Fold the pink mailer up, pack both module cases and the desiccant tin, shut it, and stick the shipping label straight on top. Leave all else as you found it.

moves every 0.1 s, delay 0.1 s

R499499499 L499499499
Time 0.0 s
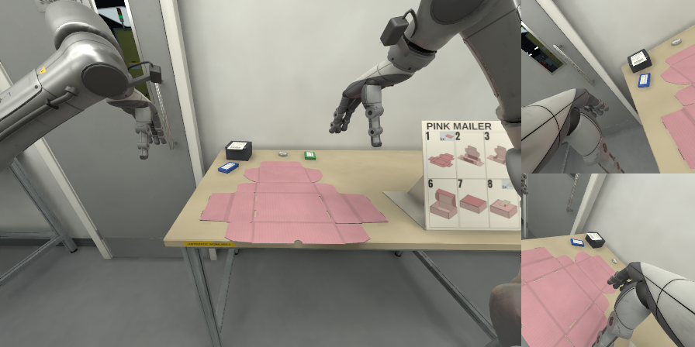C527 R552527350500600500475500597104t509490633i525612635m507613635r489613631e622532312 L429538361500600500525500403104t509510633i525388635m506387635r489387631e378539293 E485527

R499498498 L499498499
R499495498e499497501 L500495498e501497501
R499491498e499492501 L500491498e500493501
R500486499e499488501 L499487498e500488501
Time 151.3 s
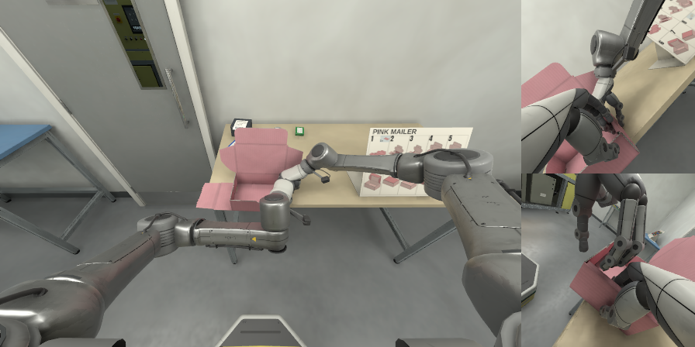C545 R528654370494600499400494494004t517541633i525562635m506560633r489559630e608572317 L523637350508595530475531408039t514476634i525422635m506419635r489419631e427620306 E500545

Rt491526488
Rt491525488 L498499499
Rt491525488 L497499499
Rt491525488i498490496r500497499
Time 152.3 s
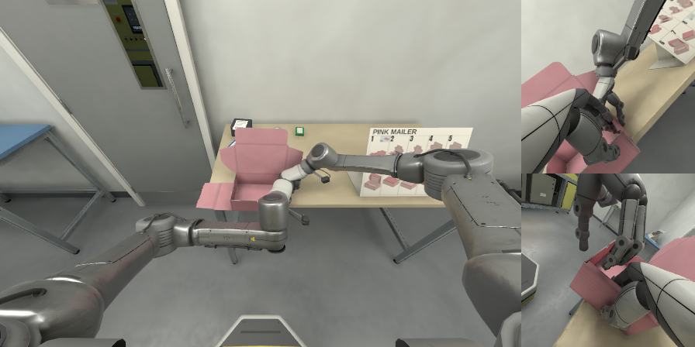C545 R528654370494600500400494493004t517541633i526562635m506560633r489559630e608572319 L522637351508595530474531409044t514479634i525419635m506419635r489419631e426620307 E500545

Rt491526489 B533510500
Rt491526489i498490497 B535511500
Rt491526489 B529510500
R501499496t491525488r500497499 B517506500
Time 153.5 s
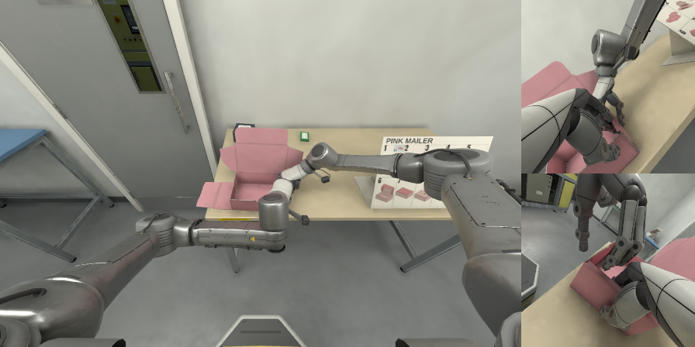C545 R528654369494600499400494494004t517541633i525562635m507560632r489558630e608572317 L523637350509595530475531408044t514479634i525419635m506419635r489419631e426620305 E500545

Rt491525489
Rt491525489
R499499499t491525489 L498500499500501500500
Rt491525489 L496504496500504500500
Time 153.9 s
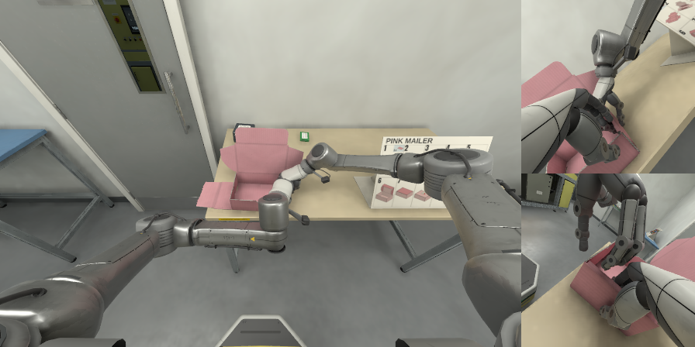C545 R528654369494600499400494494004t517541633i525562635m507560633r489558630e608572317 L522637350509595530474531409044t514479634i525419635m506419635r489419631e426620305 E500545

Rt491525489 L493509494500506500500
Rt491525489 L494511495
Rt491525489m499493497 L497511498500502500500
Rt491526489 L499512499
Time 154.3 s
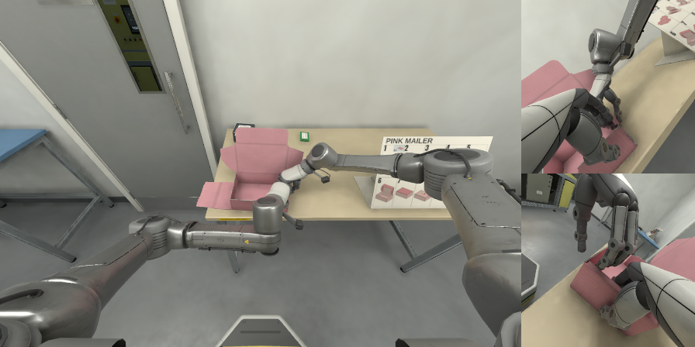C545 R528654370495600499400494494004t517541633i525562635m507560633r489558630e609572317 L521640349511595530469532411044t514479634i525418635m506419635r489419631e422621304 E500545

Rt491526488 L499514500
Rt491526488m500492496 L499514501i500503501
Rt496518493i499492497m500494497r500497499
Rt498505498i500498499m500498499r500499500 L499513501i500505501
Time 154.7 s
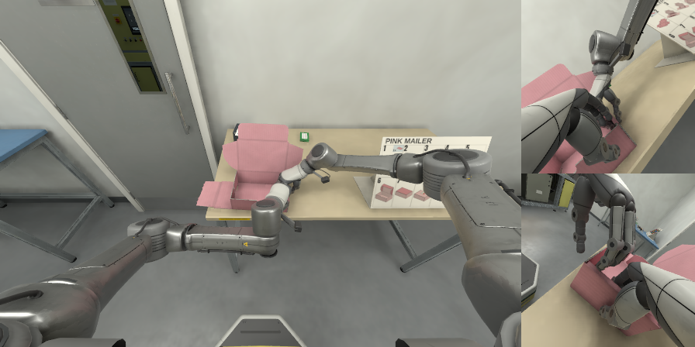C545 R528654370495600499400495494004t517541633i525562635m507560633r489558630e608572318 L521641349512594532469535411045t514479634i524417635m506419635r489419631e421622304 E500545

Rt500499500i500501500m499500500r500501500
Rm500501500 Li501505501
Ri500501500m500501500r500501500 Li501506501
Rt500501500i500501500m500502500r500502500 Li501507500
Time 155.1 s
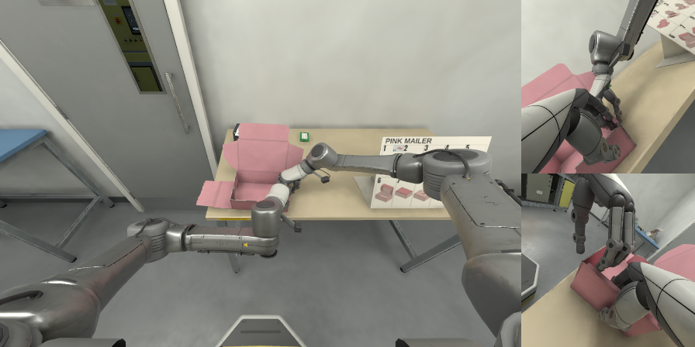C545 R528654370495600499400495494008t517538633i525564635m506562633r489559630e608572318 L521641349513594533469535411045t514479634i525417636m506419635r489419631e421622303 E500545

Rt500499499i500503500m500503500r500503500 Li500507500
Rt500499499r500503500 Li500508500
Rm500501500
Rm500499500 Li499508500
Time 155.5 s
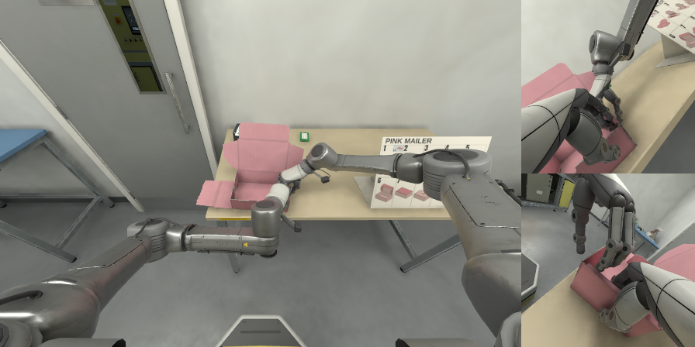C545 R528654370494600499400494493013t516537633i525567635m506564633r489563630e608572318 L521641349513594533469535411045t514479634i526417636m506419635r489419631e421622303 E500545

Rt499497500i500503500m500502500r500504500 Li499509500
Rt499494501i500505500m500506501r500508501 Li499509499
Rt499494501m500507501r500508501
Rt499496501m500505501 Li500510499
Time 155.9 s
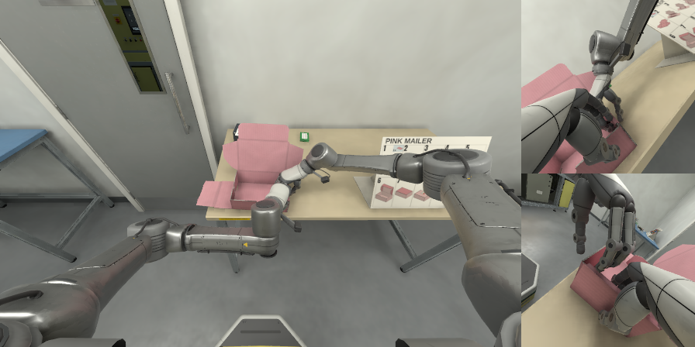C545 R528654370494600499400494493022t516532633i525571635m506569634r489570631e608572318 L521641349513594533469535411045t514479634i525418635m506419635r489419631e421622303 E500545

Rt499497501i500502500m500503501r500503501
Rt499494501i500505500m500506501r500506500
Rt499495500r500505500
Li500510499
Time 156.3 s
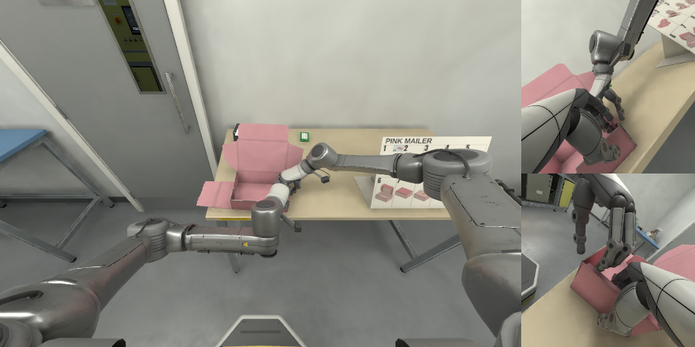C545 R528654370495600499400494493034t514526634i525576635m506576635r489576631e608572318 L521641349513594533469535411045t514479634i525418635m506419635r489419631e421622303 E500545

Li500511499
hold
L499513500i499511499
L499515500
L499517500i499512499
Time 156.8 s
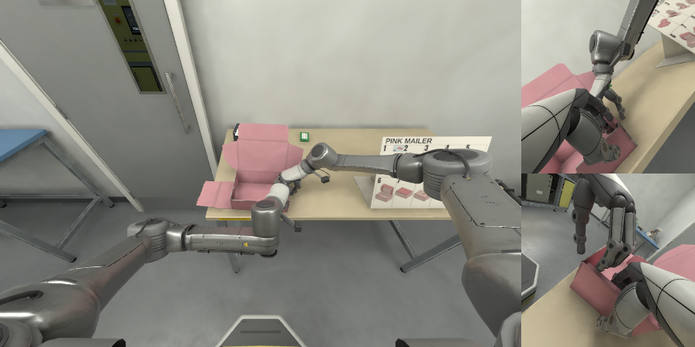C545 R528654370494600499400494494036t514525634i525576635m506577635r489577631e608572318 L521641350513594533470535411044t514479634i525418635m506419635r489419631e421622303 E500545

hold
L499515500
L500506501e503496506
L500497501i500513499e504492509
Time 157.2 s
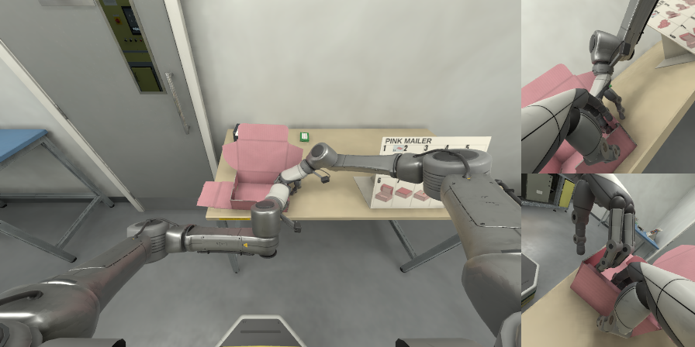C545 R528654370495600499400494494036t514525634i525576635m506577635r489577631e608572318 L521641350513594533470535411045t514479634i524418636m506419635r489419631e421621304 E500545

L500488500i500513499e505491510
L496480497e501491509
L479478491i500498500e485492503
L462480488i500491501e466492496
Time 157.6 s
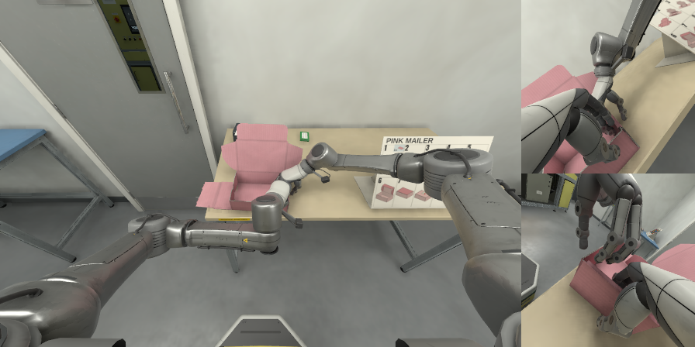C545 R528654369494600499400494494036t514525634i525576635m506577635r489577631e608571317 L520635348511595530469532410038t514479634i524431635m506419635r489419631e419618305 E500545

L451484488500501500500i500490501e453491489
L449487491501504499500e445488485
L448492497502508499500e434482479
L447496502504511498500e428475472
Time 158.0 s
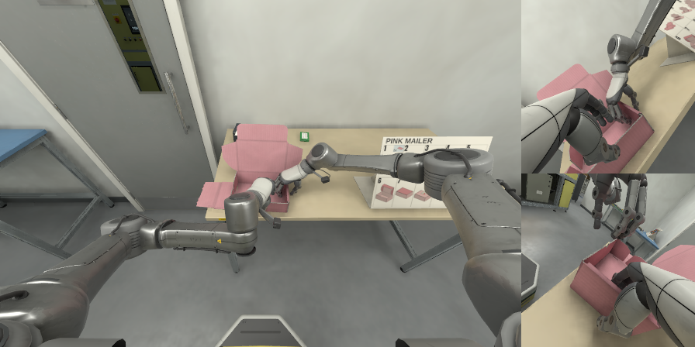C545 R528654370494600499400494493036t514525634i525576635m506577635r489577631e609572317 L501629345513594530466533412044t514479634i525420636m506419635r489419631e398614299 E500545

L447497505505513497500
L446498506505515497500
L446499507505515497500
L447499507505515496500
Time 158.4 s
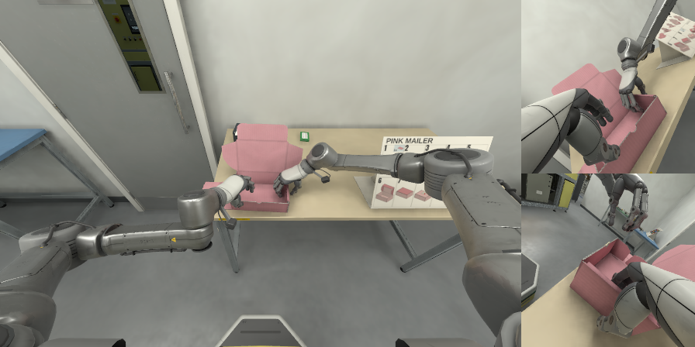C545 R528654370494600499400494494036t514525634i525576635m506577635r489577631e609572317 L480628347521592533451539422044t514479634i525420636m506419635r489419631e370600284 E500545

L447499507505515496500
L451499506504513497500
L469500504503508498500
L489500501
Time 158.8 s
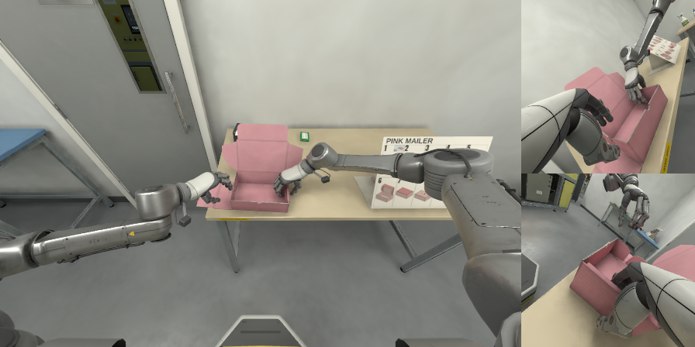C545 R528654370495600499400495494036t514525634i525576635m506577635r489577631e609572317 L460628350532588534439547436044t514479634i525420636m506419635r489419631e356586270 E500545

hold
hold
hold
hold
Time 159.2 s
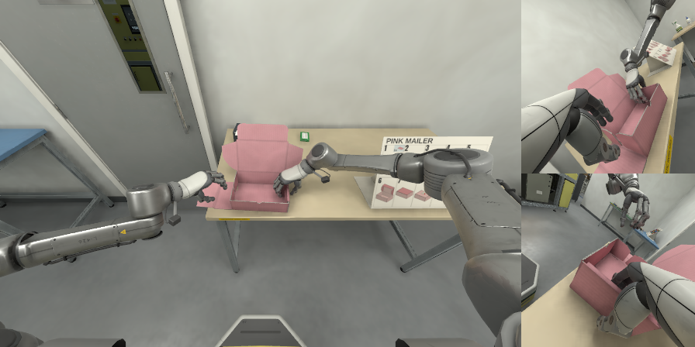C545 R528654370495600499400494493036t514525634i525576635m506577635r489577631e609572317 L460628350533588534439547437044t514479634i525420636m506419635r489419631e355586269 E500545

R500500499
L501500499
hold
R501500498 L501500499
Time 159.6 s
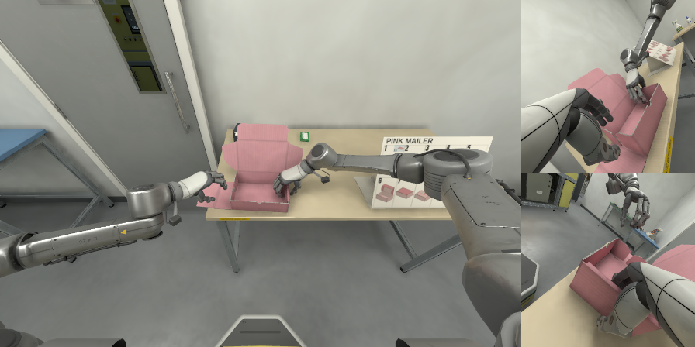C545 R528654370495600499400494493036t514525634i525576635m506577635r489577631e609572317 L460628350533588534439547437044t514479634i525420636m506419635r489419631e355586269 E500545

hold
hold
R500487499 L491502504501504498500
R500468499 L476507513502511496500m501501500
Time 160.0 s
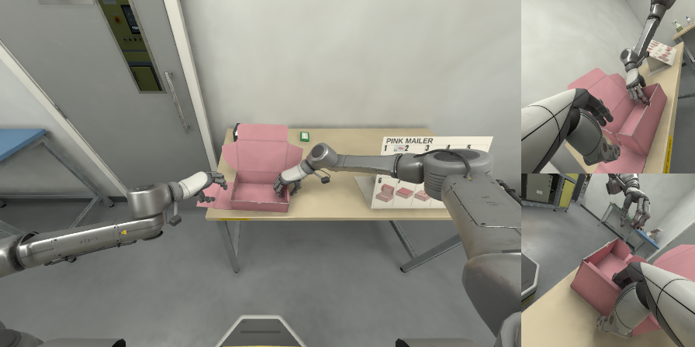C545 R528653369495600499400495494036t514525634i525576635m506577635r489577631e609571317 L459628351534588534438548438044t514479634i525420636m506419635r489419631e355586269 E500545

R497455500501501500500 L464510519504516494500t500503500i500497500m501497501r500497500
R493455499503503500500t500501500 L461510520505517493500m500497501
R486467499506506500500r500498500 L461512520505516493500m500498500
R479483500509509500500t501509498i499496499m500498499 L462513521504516493500e506498517
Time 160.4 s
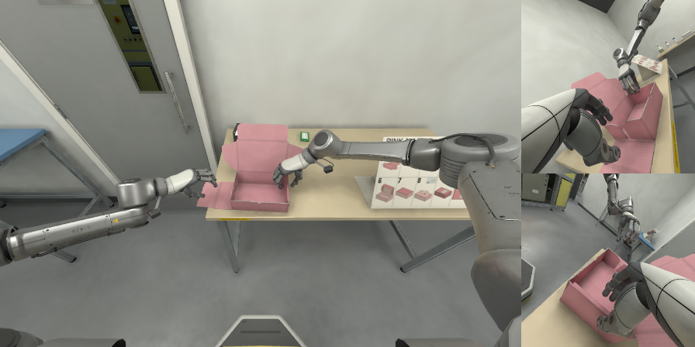C545 R525637370495600504400495498035t514525634i525576635m506577635r489576631e612559317 L445633359549582530430557456049t513482634i525417636m507417636r489416631e353580269 E500545

R473494501511510500500t500501500i500499500m500498500r500499500 L465518519504516492500e512510521
R471498501513511501500t500503500i500498500m500499500r500499500 L468525516504515491500e517520524
R478498500510509501500t501513497i499493498m500496499 L472532513504514489500
R489499498505504501500t499500500i499500500m501500500 L474536511504513489500
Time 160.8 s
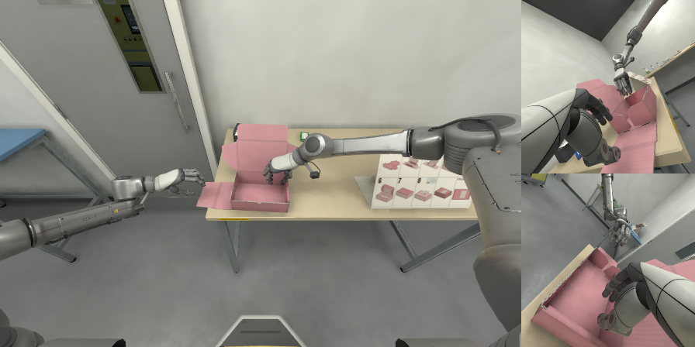C545 R515635371497598520401494511024t516533633i525572634m506574635r489575631e608551320 L431642366565573523432569475049t513482634i525417636m507417635r489416631e359586277 E500545

Rt500507499i499496500m500497500 L483527507503510491500
Rt498492502i501503501m500501501 L494513503
Ri501502501 L502502500
L503499498500500501500
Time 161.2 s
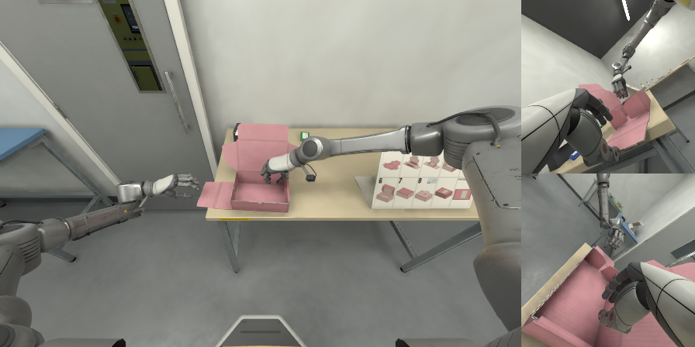C545 R514635371496598521401494512028t515529634i525573635m506574635r489574631e608550320 L427649368572567518436575483049t513482634i525417636m507417635r489416631e366594283 E500545

hold
R496511499503500500500 L503508499
R491530498507500500500 L506520500500500501500
R487543497509500499500 L512524499
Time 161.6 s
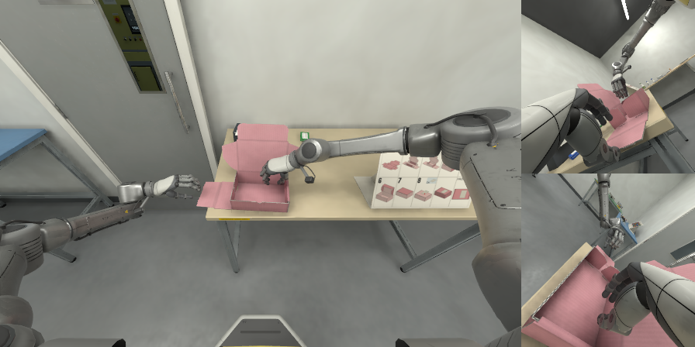C545 R511643371496596527401493512029t515528634i525574636m506574635r489574631e606553322 L428654368572567518435574483049t513482634i525417636m507417635r489416631e368596284 E500545

R487544497509500499500 L519518499
R490537498508500500500 L524509497
R496528497 L529501496t500498500i500501500m500501500
R500516497 L522489497501501500500t501496500i500504500m500504500r500504500
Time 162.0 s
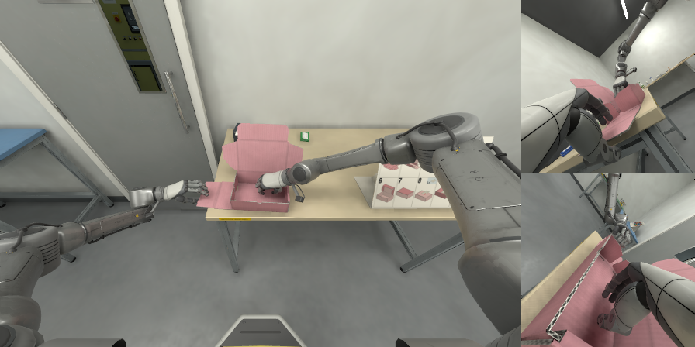C545 R508656371497594535401492511030t515528634i525574636m506574635r489574631e598558325 L438658367572567518435574483048t513481634i525417636m507417635r489416631e371600284 E500545

L512477498501503499500t501493499i500504499m500502499r500507500
R501506498 L504468504501505498500t501486497i500508498m500503499
R501506498t500499500 L505463513500506497500t502477494i499512497m500505498
L510462520500507495500t501481495
